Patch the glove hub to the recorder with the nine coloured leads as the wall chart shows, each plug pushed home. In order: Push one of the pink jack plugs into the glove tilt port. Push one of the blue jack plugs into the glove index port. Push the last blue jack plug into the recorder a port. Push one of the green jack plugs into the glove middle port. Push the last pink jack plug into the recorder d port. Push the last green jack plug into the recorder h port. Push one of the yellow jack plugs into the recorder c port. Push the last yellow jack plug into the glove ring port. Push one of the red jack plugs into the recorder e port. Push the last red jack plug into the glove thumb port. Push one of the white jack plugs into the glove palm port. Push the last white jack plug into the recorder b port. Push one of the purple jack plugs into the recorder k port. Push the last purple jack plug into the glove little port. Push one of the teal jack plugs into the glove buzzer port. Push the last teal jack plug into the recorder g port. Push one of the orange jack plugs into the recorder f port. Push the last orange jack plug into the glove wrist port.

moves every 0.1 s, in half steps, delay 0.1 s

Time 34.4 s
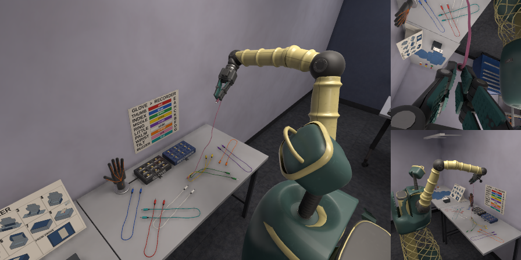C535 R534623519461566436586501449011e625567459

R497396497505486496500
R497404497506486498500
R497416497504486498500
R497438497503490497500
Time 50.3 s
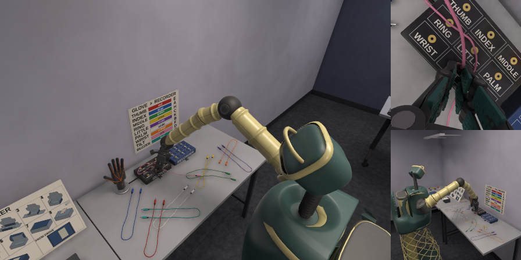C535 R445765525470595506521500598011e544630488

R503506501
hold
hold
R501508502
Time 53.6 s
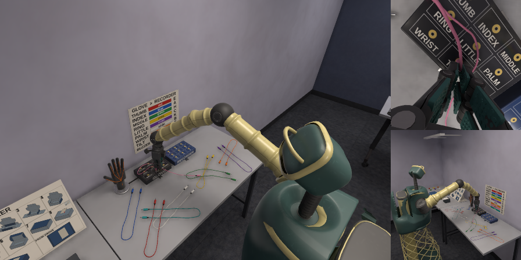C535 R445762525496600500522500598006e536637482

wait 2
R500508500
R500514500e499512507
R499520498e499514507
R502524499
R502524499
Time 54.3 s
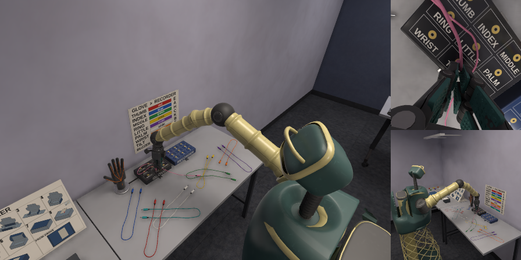C535 R445763525495600501522500598006e536637483

hold
R502514499
R502504499
R502502499
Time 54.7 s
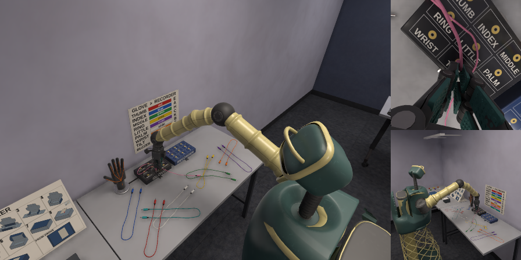C535 R445763525496600501522500598006e536637483

hold
hold
R502502499499500498516
hold
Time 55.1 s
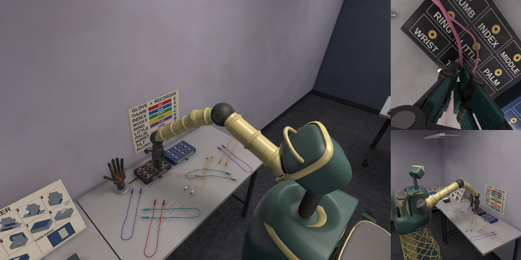C535 R445763525496600501522500598008e536637483

hold
hold
R499492498
R499482498
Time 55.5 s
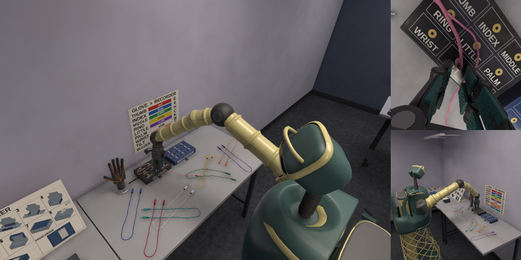C535 R445762525497600500522500598022e536637483

R500460500
R501438502499498498500
R501430497500492494500
R507440491499482487500
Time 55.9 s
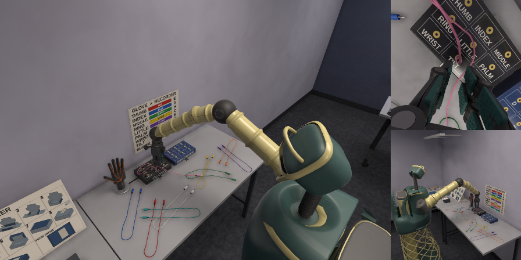C535 R445751525498600500519500598022e538631481

R512460478497474482512
R520480459497470477500
R522492448499470477500
R519494442500470478500
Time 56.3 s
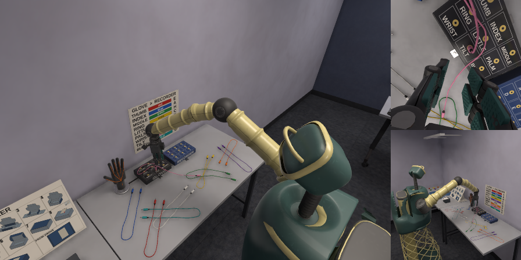C535 R450745516515599501495500600034e536627476

R508494447502470478500
R495496457503470477500
R486500467503468477500
R482500471504468479500
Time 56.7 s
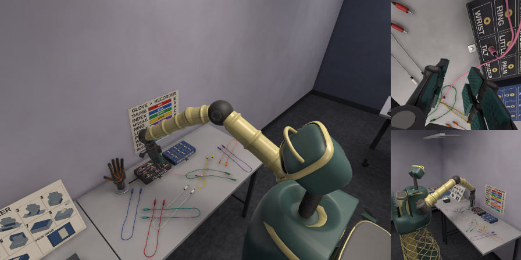C535 R449744508529595508474500597034e529628468

R479498470506470478500
R477496471509470479500e462528461
R478498468509470479500e474528478
R479498470511470480500e481528491
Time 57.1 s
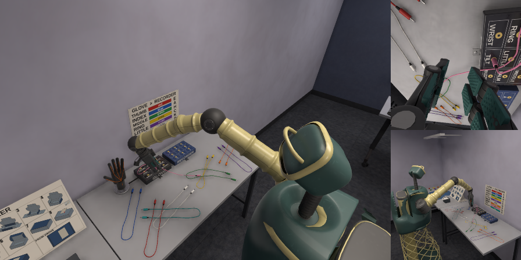C535 R444743500541588523450501587034e522634461

R480498472512470482500e484526492
R480500467512468482500e484526492
R477498466515468483516e485524491
R478498468515470485500e485524491
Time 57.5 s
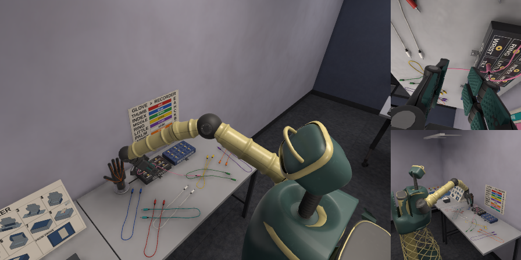C535 R439743494545580540433500574039e518639459

R480500467515470485500e486524493
R482500466515470485500e489522494
R481500465518470486500e487516484
R481500465519470488500e485512480
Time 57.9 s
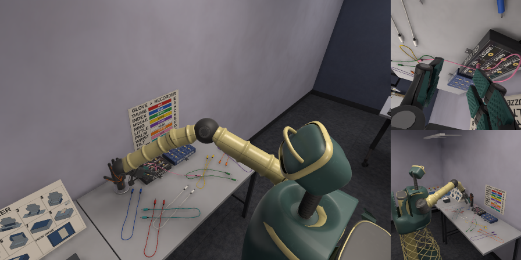C535 R435743487541569560418501557050e515644457

R482500462519470488500e491514489
R484500466520470490500e492514492
R484502466520468492500e491510489
R483500464520470492500e492508486
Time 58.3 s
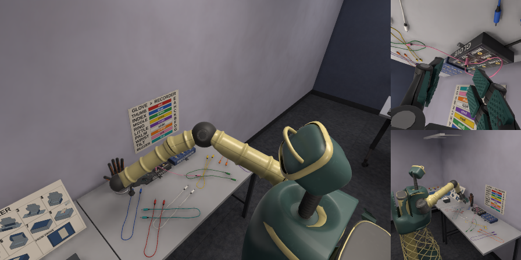C535 R431742479530556578407500536050e513647454

R483504464521470493500e489506479
R482512466522468495500e488512481
R477526477522468495500e488534498
R468544491521470498500e485558506
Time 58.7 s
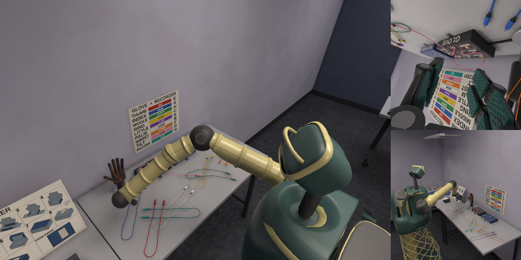C535 R427745472512541591401501512050e511651451

R463562509519474499500e485576511
R460574519514480498500e485590511
R464574523509486501500e490588513
R473568524e497586519
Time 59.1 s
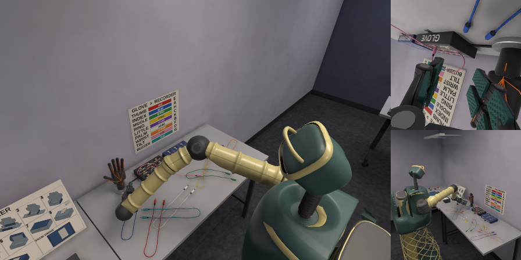C535 R418760475498530595400501498050e508669453

R484554519e496570512
R493538509
R499520503
hold
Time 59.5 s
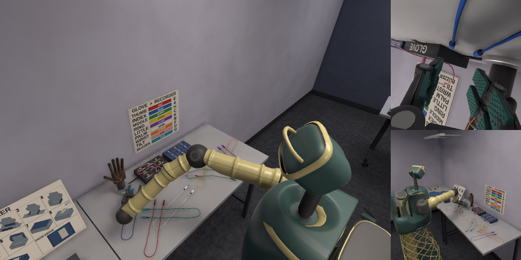C535 R416769477497530595400500497050e507679454

hold
hold
hold
R508510508500502500492
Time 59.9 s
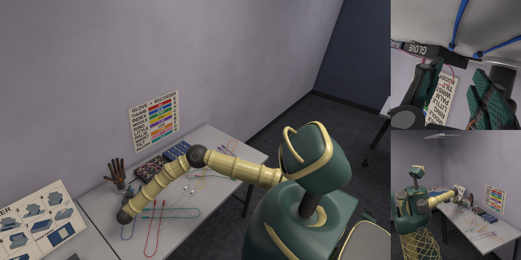C535 R416769478497530595400500497050e507679455

R517518519
R521522524500504500500
R520522522e507514517
R513520521e507516517
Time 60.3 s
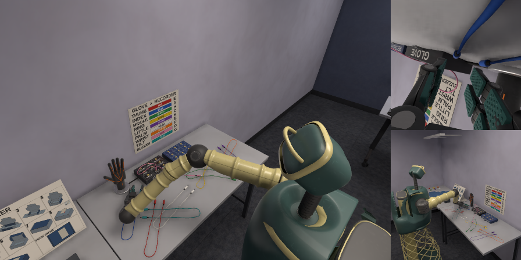C535 R420773482499530595400500499042e509681457

R508518518e505514511
R503516512
R501514502
hold
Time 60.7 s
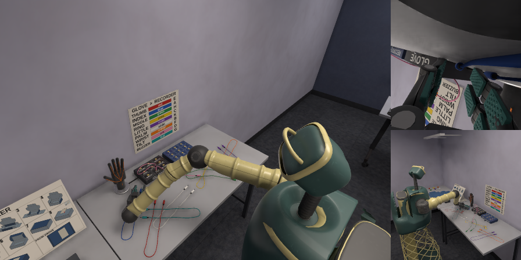C535 R420777485499530595400500499042e509684459

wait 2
R500504500
R500504500499500498460
R500502500499500498490
R500504500499500498460
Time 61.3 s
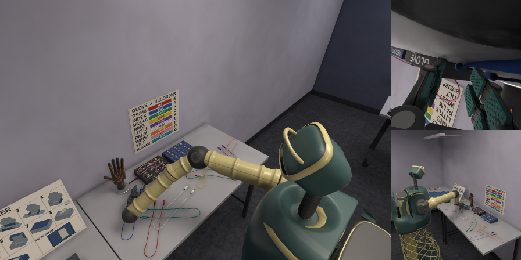C535 R420777485499530596400500499034e509684458

R502504499499500498466
R503504501
hold
R503500501
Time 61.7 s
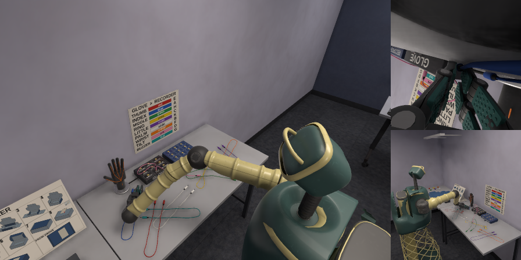C535 R420777485499530596400500499011e509684458

R503490501
R501474502498502501500
R497446503494506500500e509466516
R497422508487512501500e517450525
